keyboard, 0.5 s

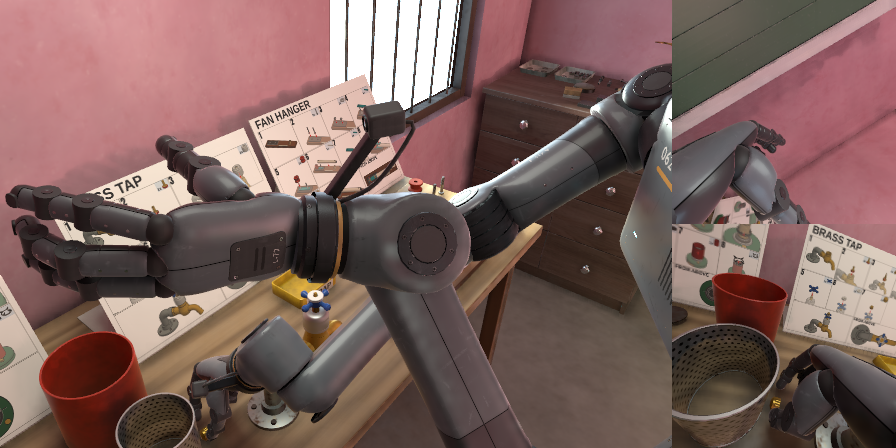R -188 685 508, -22 95 -22, -53 7 84, 14, tips 17 25 123, 25 67 124, 6 44 74, -13 40 66. L -157 181 331, -86 -17 49, 49 2 87, 96, tips 17 13 122, 29 -106 123, 6 -107 125, -18 -107 121. Base. Camera 721, 0 55 84, 100 0 0

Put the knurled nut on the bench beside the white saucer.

R> d1 f14 e2 z5
